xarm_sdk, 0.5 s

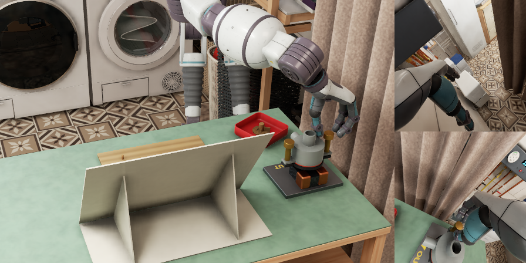R 852 156 146, 0 0 -100, -19 98 0, 32, tips 22 33 153, 34 85 155, 9 85 155. L 572 776 199, 0 0 -100, -100 0 0, 119, tips 21 13 152, 30 -130 154, 6 -130 154. Camera 2231 -368 1035, -84 11 -53, 12 99 2
right.set_servo_cartesian([852.3, 155.7, 145.8, 179.9, 0.0, -169.1])
right.set_gripper_position(227)
right.move_thumb(22.0, 33.0, 152.8)
right.move_index(33.7, 84.9, 154.6)
right.move_middle(8.8, 85.3, 154.6)
left.set_servo_cartesian([572.4, 775.6, 199.4, 180.0, 0.0, -90.0])
left.set_gripper_position(850)
left.move_thumb(21.4, 13.5, 151.9)
left.move_index(29.9, -129.6, 153.6)
left.move_middle(5.8, -130.1, 154.5)

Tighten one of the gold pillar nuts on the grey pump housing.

right.set_servo_cartesian([852.4, 154.8, 138.2, 180.0, 0.1, -169.1])
right.set_gripper_position(207)
right.move_thumb(21.0, 34.5, 153.5)
right.move_index(33.7, 80.8, 154.7)
right.move_middle(8.8, 81.2, 154.6)
left.set_servo_cartesian([571.9, 775.8, 199.5, 180.0, 0.0, -90.0])
